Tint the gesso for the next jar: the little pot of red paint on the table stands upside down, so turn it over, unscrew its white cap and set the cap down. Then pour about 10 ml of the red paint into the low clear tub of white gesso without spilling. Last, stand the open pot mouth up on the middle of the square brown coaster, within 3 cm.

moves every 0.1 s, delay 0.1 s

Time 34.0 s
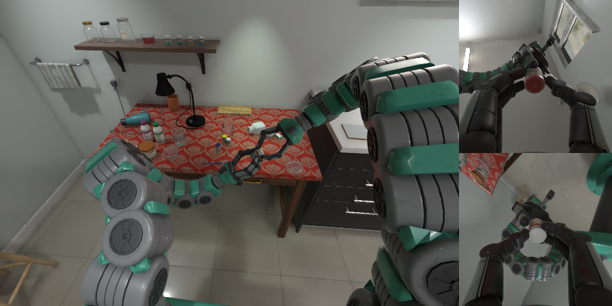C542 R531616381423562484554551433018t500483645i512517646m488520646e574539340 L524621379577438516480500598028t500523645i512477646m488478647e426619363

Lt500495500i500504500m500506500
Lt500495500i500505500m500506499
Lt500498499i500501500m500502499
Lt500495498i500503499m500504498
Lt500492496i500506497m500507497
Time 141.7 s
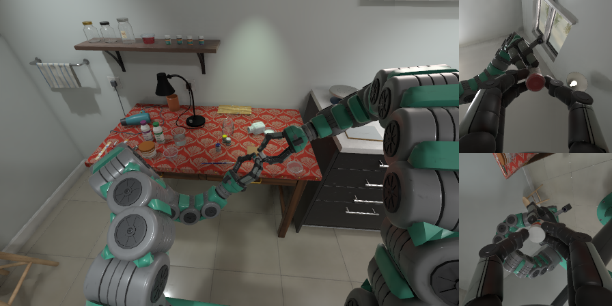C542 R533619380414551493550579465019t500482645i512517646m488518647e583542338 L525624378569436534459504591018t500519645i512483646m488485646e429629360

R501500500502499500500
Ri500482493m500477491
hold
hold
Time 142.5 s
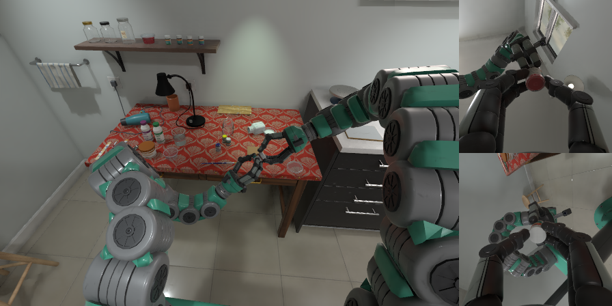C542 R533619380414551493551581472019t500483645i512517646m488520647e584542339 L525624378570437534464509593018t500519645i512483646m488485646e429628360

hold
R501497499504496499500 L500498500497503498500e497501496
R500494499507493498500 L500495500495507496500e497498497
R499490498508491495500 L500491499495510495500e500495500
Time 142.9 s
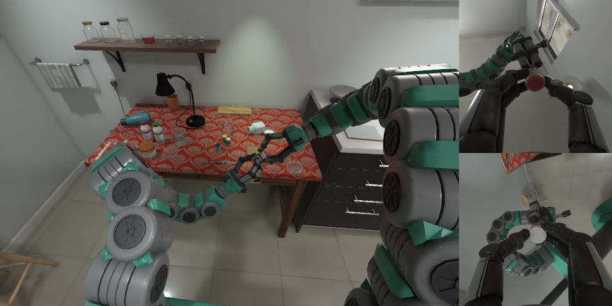C542 R533618380415553491553582477019t500483644i512517646m488520647e583542338 L525624378570437533467512594018t500519645i512483646m488485646e428628360

R499486496508491492500t500528484i500481491m500475490 L501488497496511494500e504493504
R499481495508490490500t500526486i500482492m500477491 L501484496498512492500e508493505
R498478495508490488500t500520491i500487495m500481494 L501482496499512491500e511494505
R498476495509490487500t500521490i500486494m500480493 L502481496499512490500e515493507
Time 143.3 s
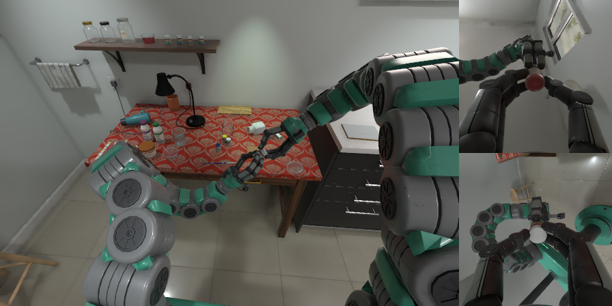C542 R532612378424564487565576495018t500484644i512517646m488520647e576535336 L525618376569432524485519597017t500518644i512483646m488485646e430625361

R498475494509490488500t500524488i500484493m500477491 L502479495499512489500e518493509
R498474493508491489500t500526487i500481492m500475490 L502478494498511488500e518496505
R498475494508491490500t500527485i500480491m500474489 L502479494497509488500e518498503
R498477495509491492500 L502480494496509489500e518498503
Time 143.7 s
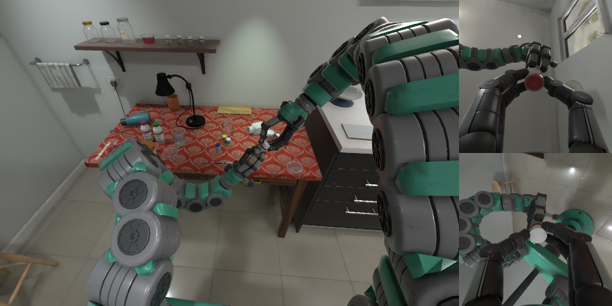C542 R531600375440579486578561515018t500484644i512517646m488521648e563524327 L526608374560421514506522597017t500517644i512482646m488484647e438622364

R499479495508491494500m500474489 L503482494496509490500e515499500
R499481495507491495500 L502483495496509491500e511502495
R499484496507491496500 L501486495496509492500e508504493
R499488497507490497500 L501491496496509493500e506504494
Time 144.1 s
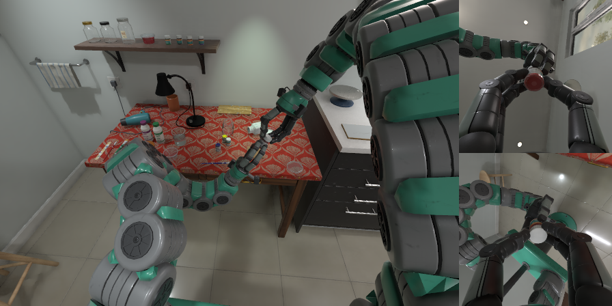C542 R531593373448585488579553530018t500484644i512517646m488521648e558520322 L527601373552416512520526595017t500517644i512482647m488484647e442621364

R500493499506491498500 L501494497496508495500e505503496
R500497500 L500498499497506498500e502502498
R500499501501498500500 L500500499e500501499
R500500501t500526486m500473488 Le500501500
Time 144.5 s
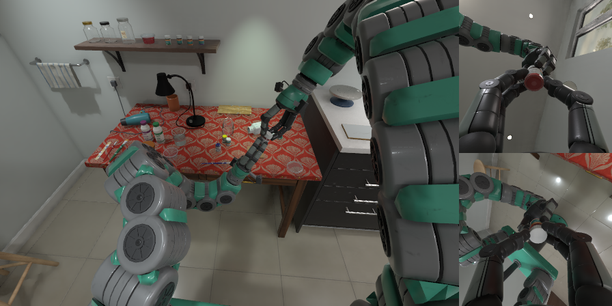C542 R531590372451587489577549541018t500484644i512517646m488521648e556517320 L527599372549414511530529591017t500517644i512482647m488484647e443622362

hold
R501500501501499501500t500524488i500482492m500477490 L500501499499501499500t500476489i500522491m500519492
R500500501505492502500t500521490i500484493m500479492 L500501499495508498500t500479491i500520492m500516493
R500500500509485502500t500519492i500486494m500481493 L500501499491516498500t500481492i500518493m500514494e501500501
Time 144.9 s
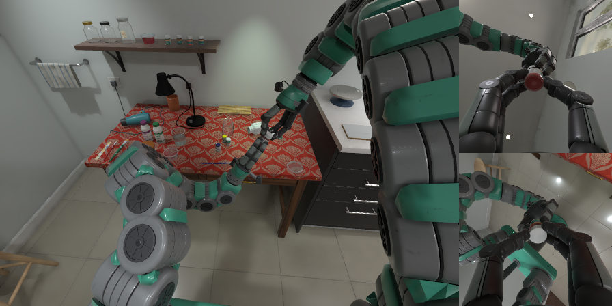C542 R531590372451586488576549543018t500484644i512517646m488521647e556517320 L527599372548413512532531590017t500517644i512482647m488484647e443622362

R500500500512480503500t500517493i500487495m500482494 L500501500489521497500t500483493i500517494m500513495e499501499
R500500500513477503500t500516494i500489496m500483494 L500501500487524497500i500516494m500512495e500501499
R500500500513476503500 L501501499486526497500t500484494i500515495m500511496e501500500
R500499499514475504500t500516494i500490496 L501501499485527496500t500485494i500515494e501500500
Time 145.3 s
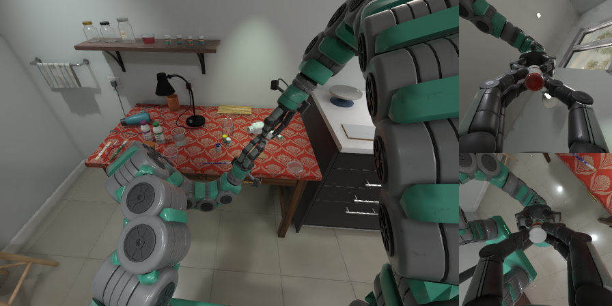C542 R531590372452587489557541571019t500483645i512517646m488520647e557517319 L527599372549414512559543569018t500518644i512482647m488484647e444622362

R500500499515474504500t500515494m500484494 L501501499485528496500e502501500
R500500499515472504500 L501501500484529496500t500485495m500510496e501500500
R501500500516471504500i500491496 L500501500484529496500t500486495i500514495e500500500
R501500500516471504500 L500501499483530496500e500500500
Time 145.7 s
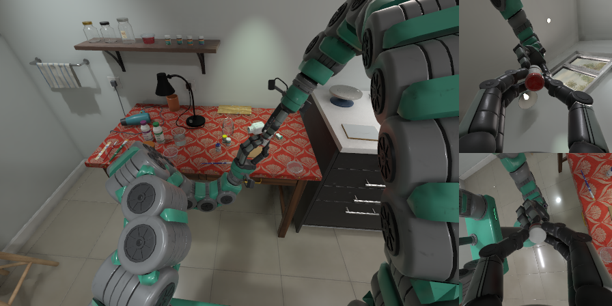C542 R531590372451587488523526594019t500482645i512517646m488520647e558516319 L527599372549413512582550529018t500518645i512482647m488484647e444622362

R501500499516472504500t500510497i500495498m500489496 L501501499483531496500e500500500
R501500499516471504500t500511496i500493498m500488496 L500500499483531496500e500500500
R501500500517471504500t500513495i500492497m500486495 L500500499483531496500e500500500
R501500500517471504500t500510497i500494498m500489496 L500500499483531496500e501501500
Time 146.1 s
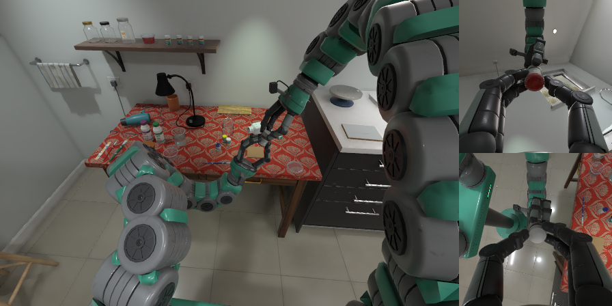C542 R532590371451587488481503598020t500482645i512518646m488520647e559516319 L527599371549414511586546479018t500518645i512482647m488484647e444622362

R501500500516471504500 L500500499483530496500e501501500
R502501500516471504500 L500500500483530496500e501501500
R501501500516472504500m500488496 L500500500483529496500e501501501
R501500500516473504500 L500500499483529496500e501500501
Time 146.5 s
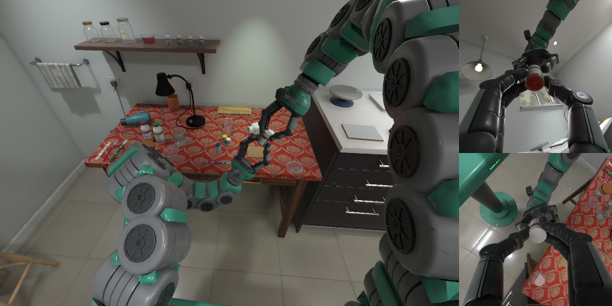C542 R532590371451587488443479580020t500483645i512518646m488521647e561515319 L528599371549414511568531434018t500518645i512482647m488484647e444622362

R501500501515474504500 L499500500483528496500e500501500
R501500501514474504500 L499500500484527496500e500501500
R502500500514475503500 L500500500486525496500e501500500
R502499500514477503500t500511496i500492497m500486495 L500500500486524496500e501500500
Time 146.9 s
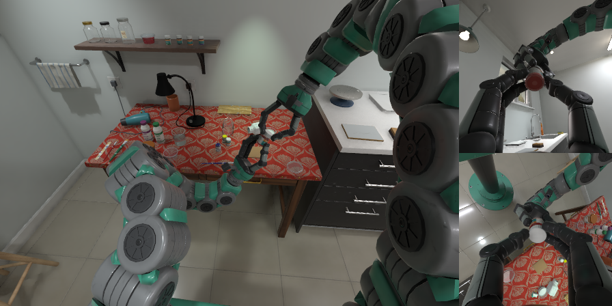C542 R533590372451587488418460542020t500482645i512518646m488521647e564515319 L527599371549413511533506406018t500518645i512482647m488484647e444622362

R502499500512479503500t500510496i500493497m500487495 L500500500487523497500e500500500
R501499500510481503500t500512495i500492497m500486495 L500500500489520497500e499500500
R501500500506488501500t500510496i500494498m500487496 L500500500493512498500
R500500500t500512496i500493498m500486496
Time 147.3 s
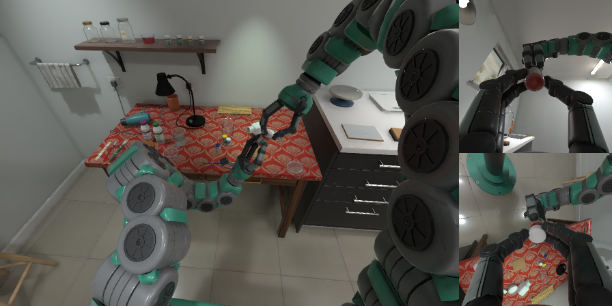C542 R533590372451586488413453514020t500482645i512517646m488520647e566515319 L527599371549413511507491401018t500519645i512482647m488484647e444622362

Rt500510496i500495498m500488496
hold
Rt500510497
hold
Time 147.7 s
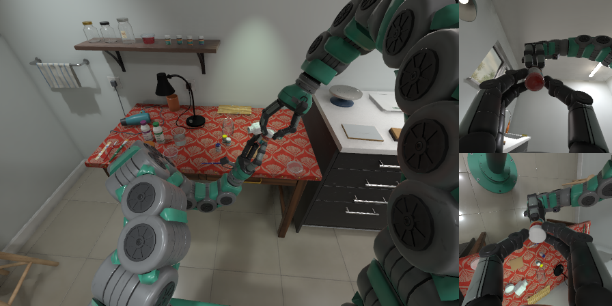C542 R533590372452587488413453513020t500482645i512518646m488520647e565515319 L527599371548413511506490401018t500519645i512482647m488484647e444622362

hold
hold
hold
hold
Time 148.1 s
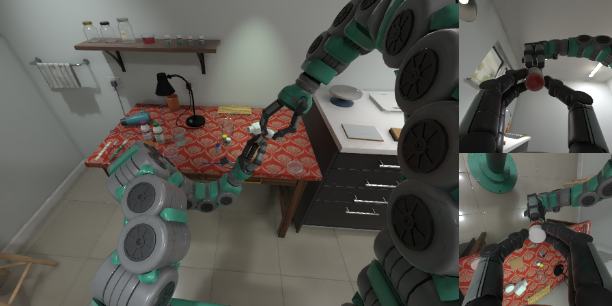C542 R533590372452587488413453513020t500482646i512517645m488520647e565515319 L527599371548413511506490401018t500519645i512482647m488484647e444622362

hold
hold
hold
hold
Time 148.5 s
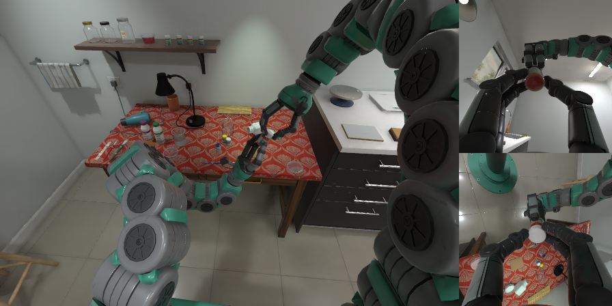C542 R533590372452587488413453513020t500482646i512517645m488520647e565515319 L527599371548413511506490401018t500519645i512482647m488484647e444622362

hold
hold
hold
hold
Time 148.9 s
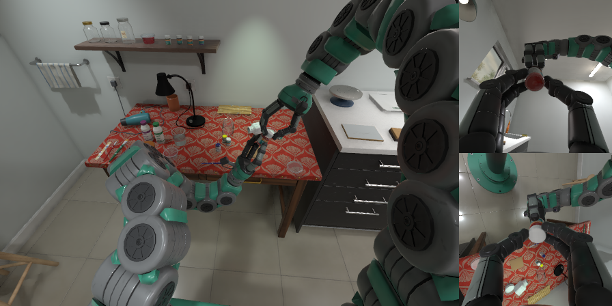C542 R533590372452587488413453513020t500482646i512517645m488520647e565515319 L527599371548413511506490401018t500519645i512482647m488484647e444622362

hold
hold
hold
hold
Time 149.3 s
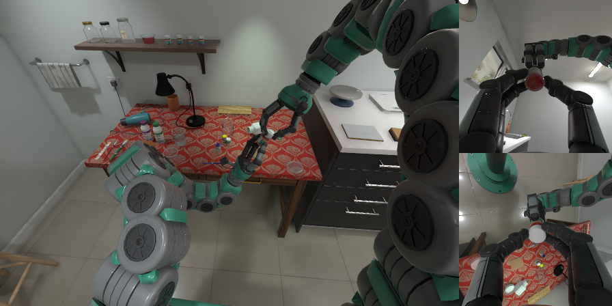C542 R533590372452587488413453513020t500482646i512517645m488520647e565515319 L527599371548413511506490401018t500519645i512482647m488484647e444622362

hold
hold
hold
R502497500
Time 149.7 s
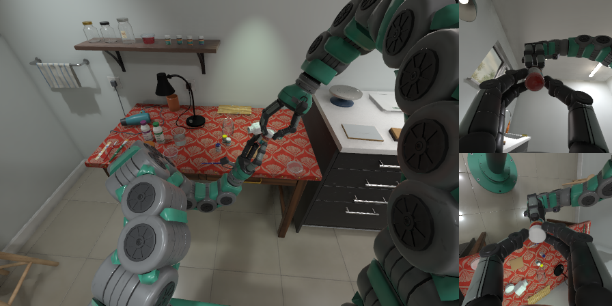C542 R533590372452587488413453513020t500482646i512517645m488520647e565515319 L527599371548413511506490401018t500519645i512482647m488484647e444622362

R504494501
R505492501
R504492501
R504493501i500496499
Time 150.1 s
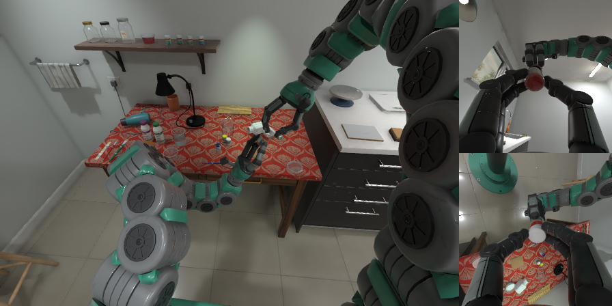C542 R535587372452587488413453513020t500482646i512517645m488520647e566514319 L527599371548413511506490401018t500518645i512482647m488484647e444622362

R504494501
R503496501
R501498500
hold
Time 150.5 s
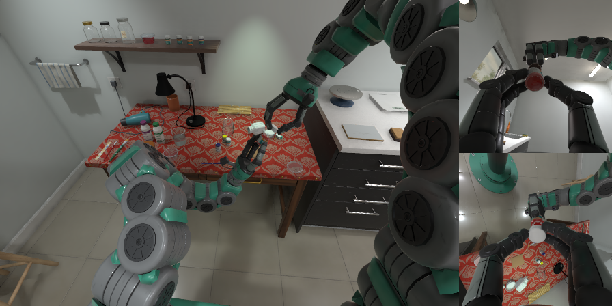C542 R536585373452587488413453513020t500482646i512518646m488520647e568514319 L527599371548413511506490401018t500518645i512482647m488484647e444622362

hold
hold
hold
hold
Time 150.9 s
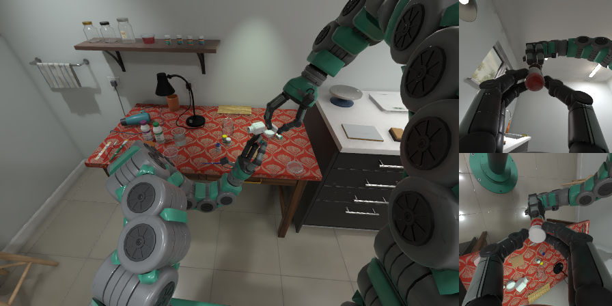C542 R536585372452587488413453513020t500482646i512518646m488520647e568514319 L527599371548413511506490401018t500518645i512482647m488484647e444622362

hold
hold
hold
hold
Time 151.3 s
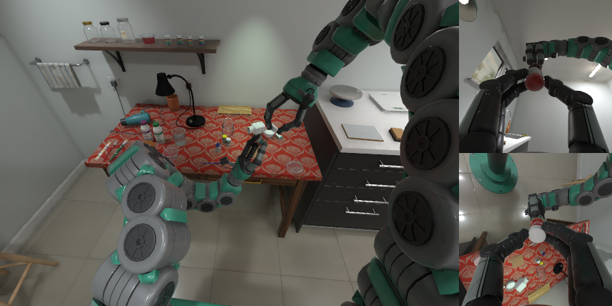C542 R536585372452587488413453513020t500482646i512518646m488520647e568514319 L527599371548413511506490401018t500518645i512482647m488484647e444622362

hold
hold
hold
hold
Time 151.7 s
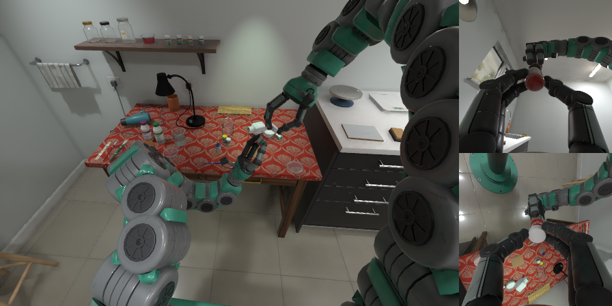C542 R536585372452587488413453513020t500482646i512518646m488520647e568514319 L527599371548413511506490401018t500518645i512482647m488484647e444622362

hold
hold
hold
hold
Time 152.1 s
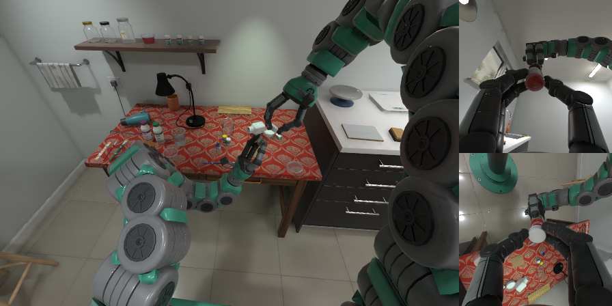C542 R536585372452587488413453513020t500482646i512518646m488520647e568514319 L527599371548413511506490401018t500518645i512482647m488484647e444622362

hold
hold
hold
R504496504
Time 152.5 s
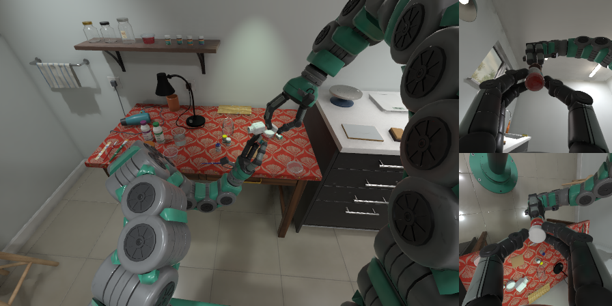C542 R536585372452587488413453513020t500482646i512518646m488520647e568514319 L527599371548413511506490401018t500518645i512482647m488484647e444622362

R509494510500501500500
R514497521500507499500
R517503530499513497500t500512495i500495499m500486495
R518508535498516495500t500513495i500494499m500485495
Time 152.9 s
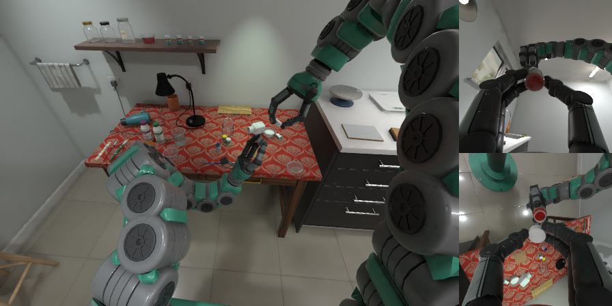C542 R540584379452587491413454519020t500482646i512518646m488520647e570515322 L527599371548413512506490401018t500518645i512482647m488484647e444622362

R518511538498518495500t500515494i500492498m500484494
R516515537498519495500
R515519534498519494500 L499499501
R514524530498519494500 L496497503
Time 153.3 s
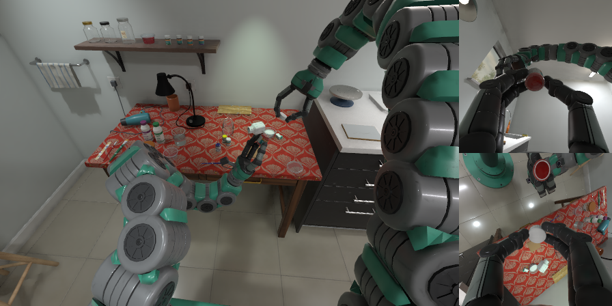C542 R548589394457590498418462542019t500482645i512517646m488520647e573520331 L527599371548413512506490401018t500518645i512482647m488484647e444622362

R512528527499519494500 L493494506500499500500
R509534524499519494500 L490492509500498500500
R507539521499519494500 L489491510500498500500
R506543519499519494500 L488491510501498500500e490489502
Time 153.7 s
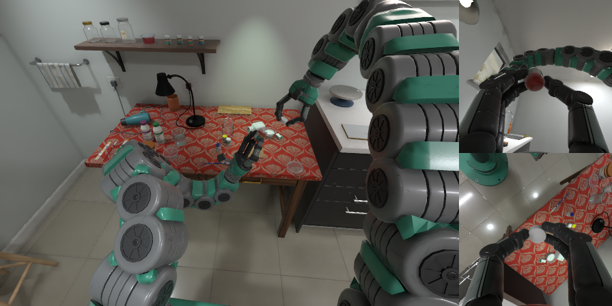C542 R553601405465594505429470564019t500482645i512517646m488520647e572526338 L524597374548413512508490401018t500518645i512482647m488484647e441621362

R505546516498519494500 L488491510501498500500e491489503
R505548515498519494500 L488490511500498500500e490490500
R505548516499519494500 L489490510500498500500e490491498
R505548516498519494500 L489491510500498500500e491490500
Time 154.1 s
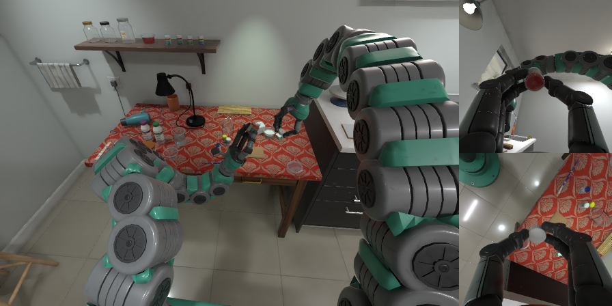C542 R555620412475596510447478582019t500482645i512517646m488520647e567533344 L519593378548413513510491401018t500518645i512482647m488484647e437616362

R504548515498519494500 L489492510500498500500e491490501
R504548515499520494500 L488492511500497500500
R504548516499519494500 L488491510500497500500
R505548516498518494500 L489492509
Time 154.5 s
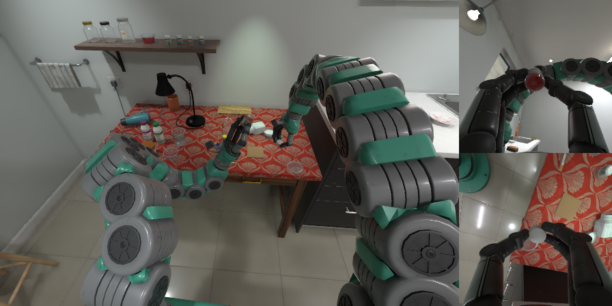C542 R557640419486598512470484594019t500482645i512517646m488520647e562544352 L515589383548413514514491401018t500518645i512482647m488484647e433612362

R504548515498517494500 L491493508500498500500
R503546511499515495500 L495495505
R502545508500512496500
R501540507500510497500
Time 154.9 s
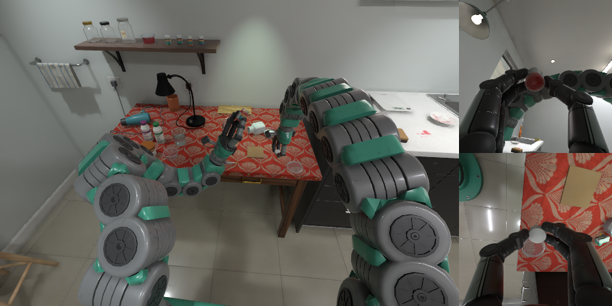C542 R559659425495599510491489599019t500482645i512517646m488520647e559558361 L512587385548414516516491402018t500518645i512482647m488484647e430610361

R500536506500508497500
R500530503500505498500
R500521502501504499500
R500510502t500512495i500494498m500485494
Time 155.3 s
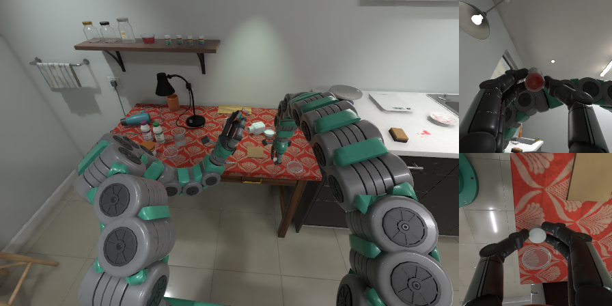C542 R560673427499600510500490600019t500482645i512517646m488520647e558569366 L512587385548413516516491402018t500518645i512482647m488484647e430610361

R500503501t500509497i500496499m500487495
hold
hold
hold
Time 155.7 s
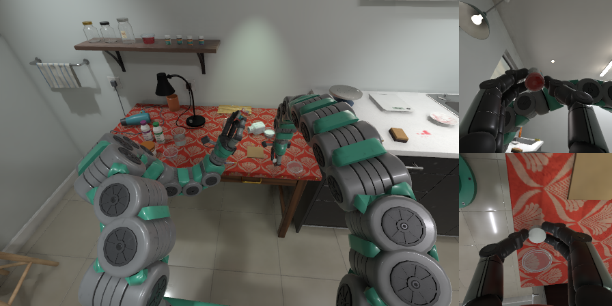C542 R560675427500599511502489599020t500482646i512517646m488520647e558571366 L512587385548413516516491402018t500519645i512482647m488484647e430610361

hold
hold
hold
hold
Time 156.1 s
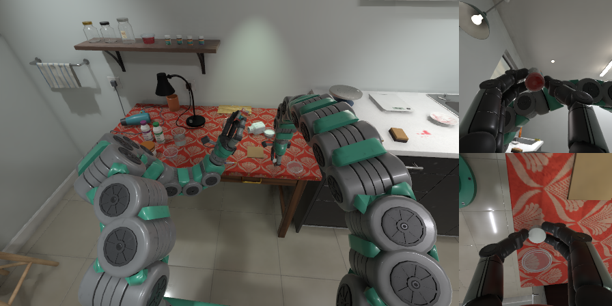C542 R560675427500599511502489599020t500482646i512517646m488520647e558571366 L512587385548413516516491402018t500518645i512482647m488484647e430610361

hold
hold
hold
hold
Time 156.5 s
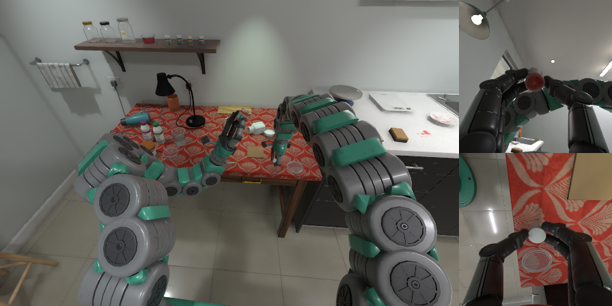C542 R560675427500599511502489599020t500482646i512517646m488520647e558571366 L512587385548413516516491402018t500518645i512482647m488484647e430610361

hold
hold
hold
hold
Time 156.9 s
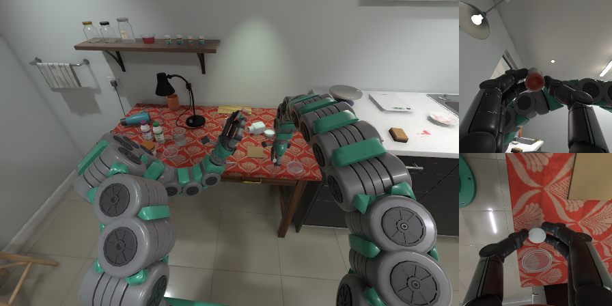C542 R560675427500599511502489599020t500482646i512517646m488520647e558571366 L512587385548413516516491402018t500518645i512482647m488484647e430610361

hold
hold
hold
hold
